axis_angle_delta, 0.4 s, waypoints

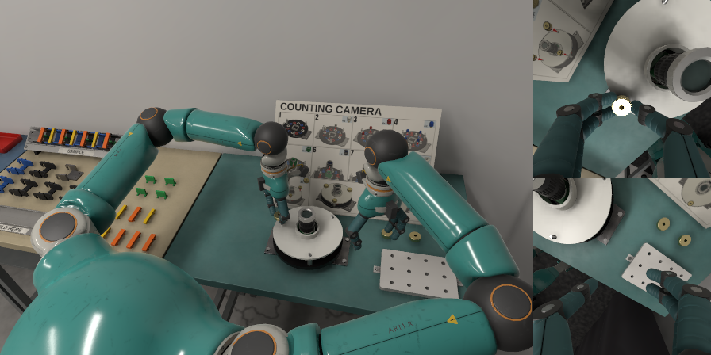R 483 -240 136, 1 0 -100, 82 -57 1, 67, tips 0 -43 145, 12 41 146, -12 41 146. L 476 5 86, 1 0 -100, -60 -80 -1, 18, tips 0 19 145, 12 -16 146, -12 -16 146. Base. Camera -59 -406 789, 59 48 -65, 57 -82 -9

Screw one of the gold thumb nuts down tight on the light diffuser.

right gripper: 6.8; thumb: 0.0 0.0 0.0; index: 0.0 0.1 0.0; middle: 0.0 0.0 0.0
left position: 0.0 0.0 -0.4; rotation: -0.01 -0.02 -1.00 2.8; gripper: 0.3; thumb: 0.0 -1.2 -0.4; index: 0.0 0.9 -0.3; middle: 0.0 0.9 -0.3
